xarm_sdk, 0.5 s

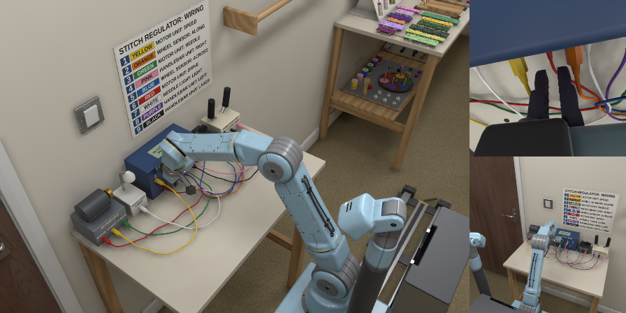R 622 81 913, 23 0 -97, 0 -100 0, 11. Base. Camera -134 749 1939, 44 -59 -67, -80 -59 -1
arm.set_servo_cartesian([622.2, 81.5, 913.1, 179.9, -13.0, 0.0])
arm.set_gripper_position(130)
base.move(0.0, 0.0, 0.0)

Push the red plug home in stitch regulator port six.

arm.set_servo_cartesian([613.4, 81.5, 949.3, 179.9, -13.1, 0.0])
base.move(0.0, 0.1, 0.0)
